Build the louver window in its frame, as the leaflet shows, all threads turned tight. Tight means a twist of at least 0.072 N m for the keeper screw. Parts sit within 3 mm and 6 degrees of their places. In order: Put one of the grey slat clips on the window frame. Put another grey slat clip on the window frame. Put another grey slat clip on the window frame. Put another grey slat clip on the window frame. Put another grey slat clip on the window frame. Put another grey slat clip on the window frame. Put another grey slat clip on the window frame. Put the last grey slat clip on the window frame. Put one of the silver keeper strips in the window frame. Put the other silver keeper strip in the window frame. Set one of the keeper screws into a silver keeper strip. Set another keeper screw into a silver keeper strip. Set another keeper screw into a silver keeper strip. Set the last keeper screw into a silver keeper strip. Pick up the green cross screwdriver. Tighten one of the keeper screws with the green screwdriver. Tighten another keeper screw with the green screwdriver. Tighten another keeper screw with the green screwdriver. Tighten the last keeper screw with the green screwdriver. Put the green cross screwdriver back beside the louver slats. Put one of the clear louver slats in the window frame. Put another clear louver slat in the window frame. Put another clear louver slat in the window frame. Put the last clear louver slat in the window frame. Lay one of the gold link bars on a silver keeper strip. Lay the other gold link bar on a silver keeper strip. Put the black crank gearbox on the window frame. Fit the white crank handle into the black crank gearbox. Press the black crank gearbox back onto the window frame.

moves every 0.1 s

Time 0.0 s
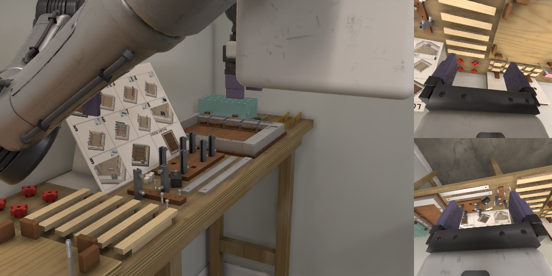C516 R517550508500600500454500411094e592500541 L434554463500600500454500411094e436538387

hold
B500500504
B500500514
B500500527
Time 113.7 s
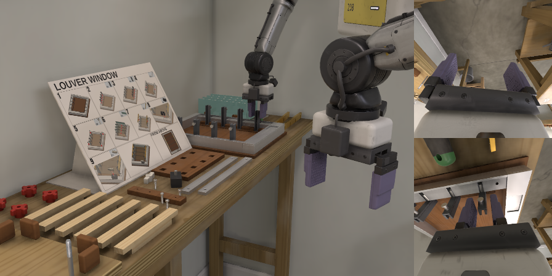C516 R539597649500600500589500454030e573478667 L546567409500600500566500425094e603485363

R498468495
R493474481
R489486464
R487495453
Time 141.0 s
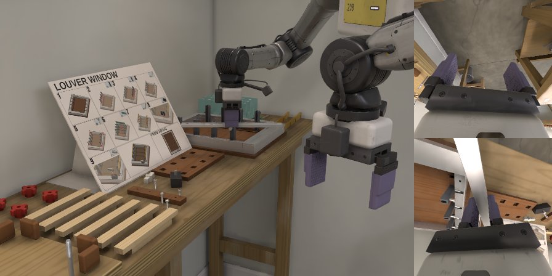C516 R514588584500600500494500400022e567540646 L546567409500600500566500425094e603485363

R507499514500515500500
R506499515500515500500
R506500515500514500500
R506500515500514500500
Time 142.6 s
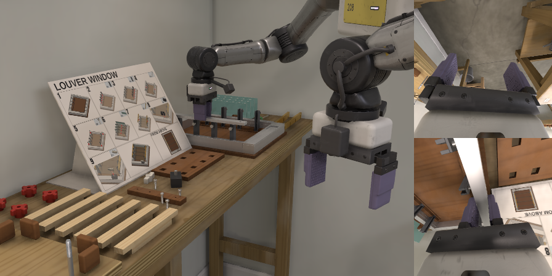C516 R492590608500600499454500411022e564536648 L546567409500600500566500425094e603485363

R494506503
R499506501
R501504500
hold
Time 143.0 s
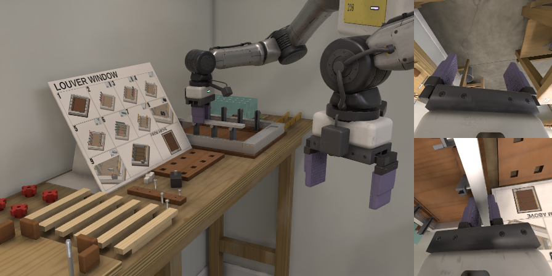C516 R491592609500600500453500412022e563537647 L546567409500600500566500425094e603485363

hold
hold
R499501500
R499503499501500501500
R499504498
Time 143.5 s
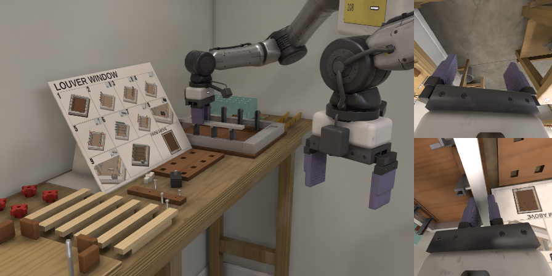C516 R491593609500600500453500412022e563538646 L546567409500600500566500425094e603485363

R499505498500500501500
R499505499
R500506500
R500506500
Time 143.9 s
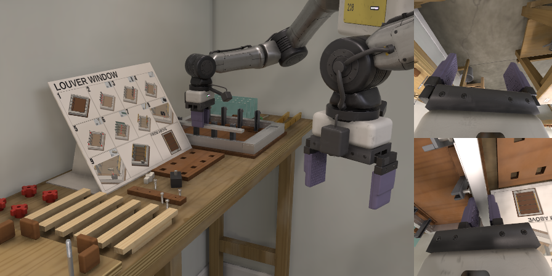C516 R491595608499600500453500412022e563539646 L546567409500600500566500425094e603485363

R500506500
R500505500
R500506500
R500506500
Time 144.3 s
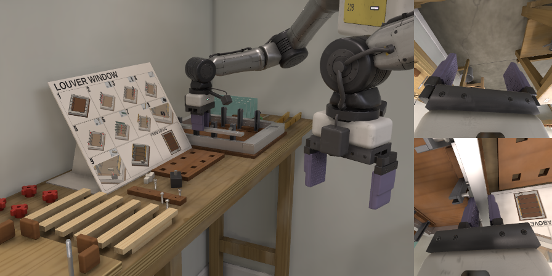C516 R491598608499600500453500412022e563540645 L546567409500600500566500425094e603485363

R500505501
R501504502
R502505503
R502505503
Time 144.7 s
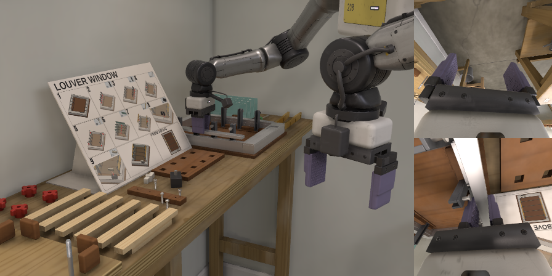C516 R491600609499600500453500412022e564540645 L546567409500600500566500425094e603485363

R502503504
R501501504
R501501505
R501503503
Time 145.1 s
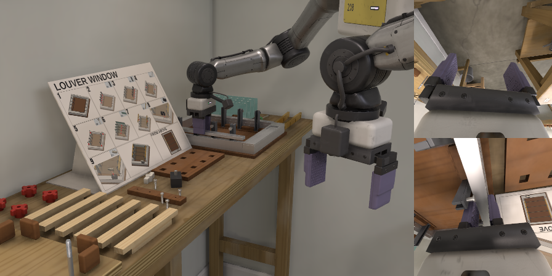C516 R492601611499600500453500412022e565540645 L546567409500600500566500425094e603485363

R501503501
R500502500
hold
hold
R500500500
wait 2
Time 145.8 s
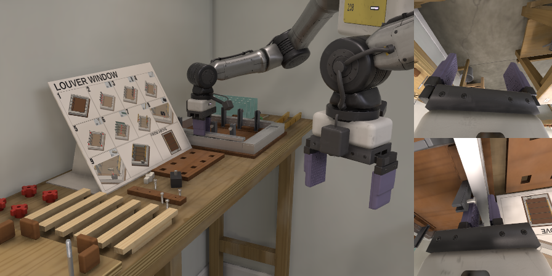C516 R492602611499600500453500412022e565540645 L546567409500600500566500425094e603485363

R501500501
R501501501
hold
R500502500
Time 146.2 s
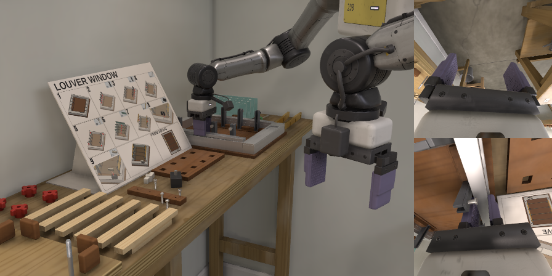C516 R492603611499600500453500412022e565540645 L546567409500600500566500425094e603485363

hold
R500502500
R500502500
R500500500500500500500
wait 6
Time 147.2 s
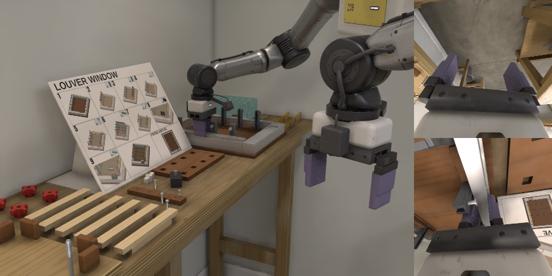C516 R492603611500600500453500412022e565540645 L546567409500600500566500425094e603485363

R500499499501500501500
hold
hold
R500501499
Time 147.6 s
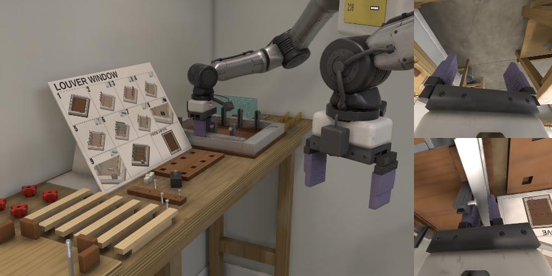C516 R492603611499600501453500412022e565540645 L546567409500600500566500425094e603485363

hold
R500502499
hold
R499502499
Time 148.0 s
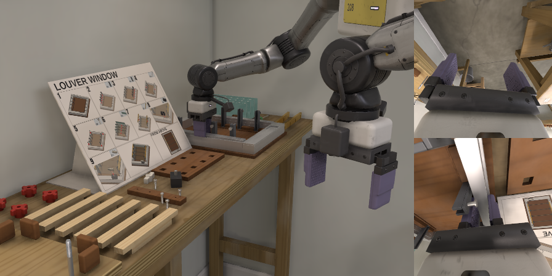C516 R492603611499600501453500412022e565540645 L546567409500600500566500425094e603485363

hold
R500502499
R500500499
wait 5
R500500499499501500500
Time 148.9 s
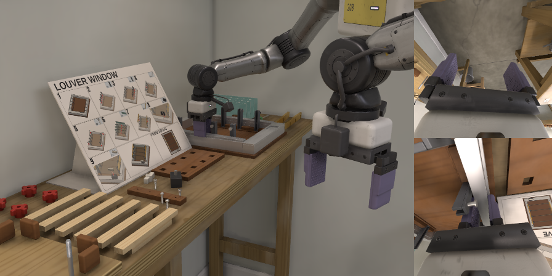C516 R492603611499600501453500412022e565541645 L546567409500600500566500425094e603485363

hold
R500500499499501499500
hold
hold
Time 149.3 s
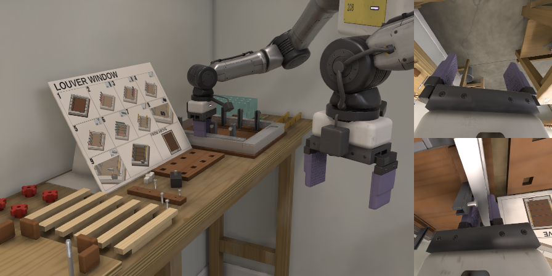C516 R492603611500600500453500412022e565541645 L546567409500600500566500425094e603485363

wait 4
R500500499500500500515
R500500499500500500507
hold
hold
hold
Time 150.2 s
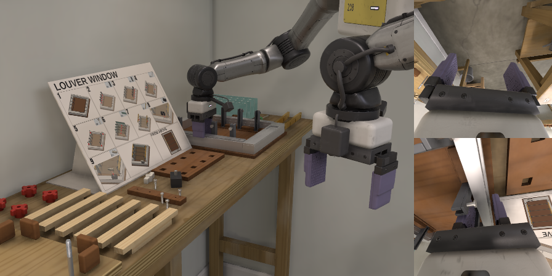C516 R492603611500600500453500412032e565541645 L546567409500600500566500425094e603485363

hold
hold
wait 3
R500493500
R500485500
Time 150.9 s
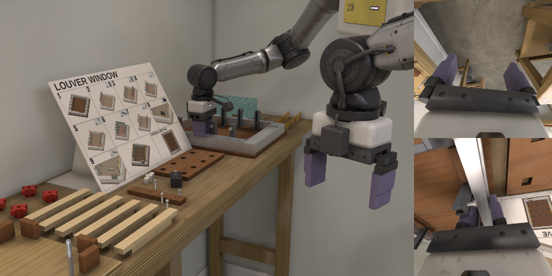C516 R492602611500600500453500412029e565540645 L546567409500600500566500425094e603485363

R500474500
R500467496500500500503
R503470485
R506478471500500499495
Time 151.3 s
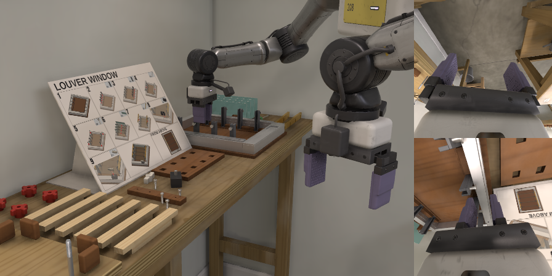C516 R492592610499600500453500412029e564536648 L546567409500600500566500425094e603485363

R510489458
R511496452500500500493
R510501450500500500493
R508502449
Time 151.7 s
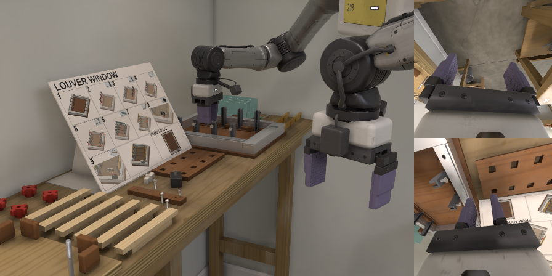C516 R497587592500600500453500412030e560544641 L546567409500600500566500425094e603485363

R504502448499500500494
R499502448
R494502449
R489503449
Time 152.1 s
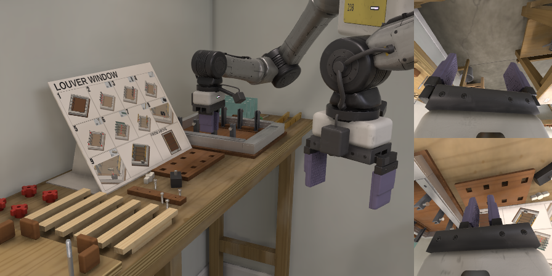C516 R497588567500600500453500412020e553554626 L546567409500600500566500425094e603485363

R486503450
R484502451
R484502451
R485503450
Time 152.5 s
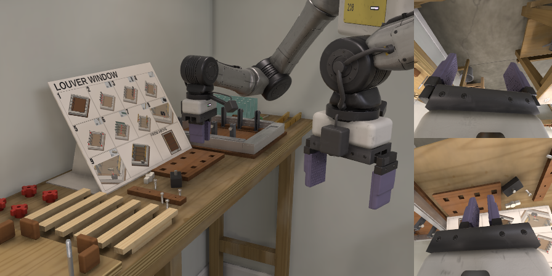C516 R491590546500600500453500412020e543559607 L546567409500600500566500425094e603485363

R485503450
R485503451
R484503452e479496458
R483503453
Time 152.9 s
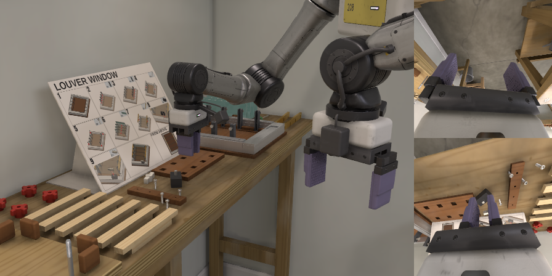C516 R484591525500600500453500412020e534560588 L546567409500600500566500425094e603485363

R483503454
R485504454
R487503458
R488503462
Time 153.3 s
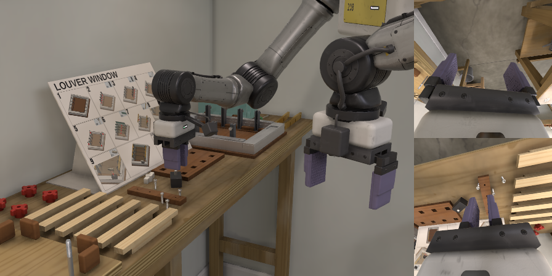C516 R478593505500600500453500412020e527556569 L546567409500600500566500425094e603485363

R489509470
R491516477
R495521488
R498523496
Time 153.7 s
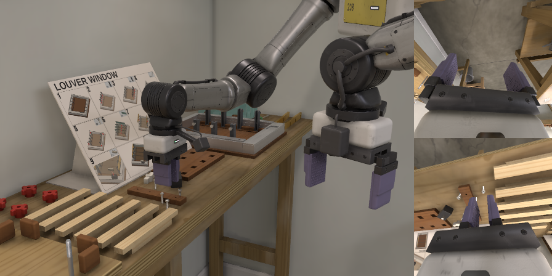C516 R474598495500600500453500412020e526553559 L546567409500600500566500425094e603485363

R500521500
R501517500
R501512500
R500508500
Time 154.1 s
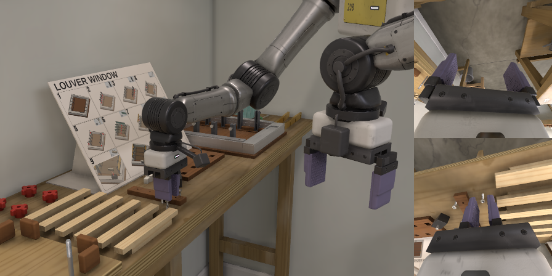C516 R474606495500600499453500412020e527554557 L546567409500600500566500425094e603485363

hold
hold
hold
R500500501
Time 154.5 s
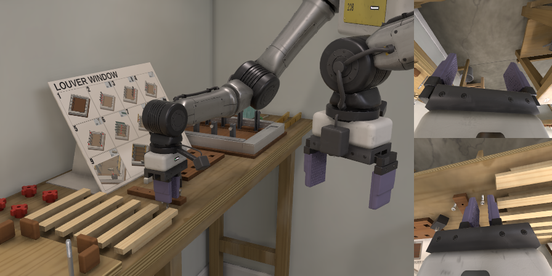C516 R474607495500600499453499412020e527554557 L546567409500600500566500425094e603485363

hold
hold
R500502500
R500505501
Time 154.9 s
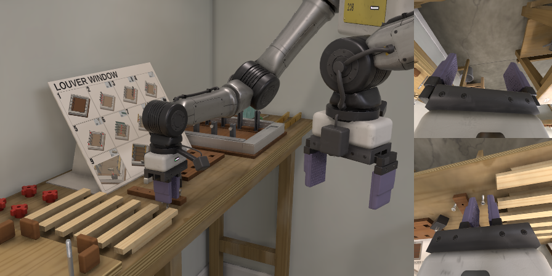C516 R474607495500600499453499412020e527554557 L546567409500600500566500425094e603485363

R500506501
R500506501
R500506500
R500504500
